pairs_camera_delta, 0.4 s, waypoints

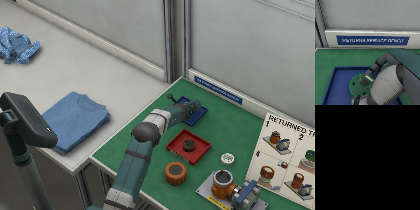R 139 15 2156, -24 19 95, 89 -35 29, 33, tips 16 13 124, 15 77 125, 6 45 62. Base. Camera 1570, -5 -71 -71

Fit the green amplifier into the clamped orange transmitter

position x=+0 y=+0 z=+0 rotation rx=-0.1 ry=+0.1 rz=+0.0 grip=+9 thumb thumb_x=+0 thumb_y=-8 thumb_z=+0 index index_x=+0 index_y=+9 index_z=+0 middle middle_x=+0 middle_y=+0 middle_z=+1 | base forward=+0 left=+0 turn_left=+0.0
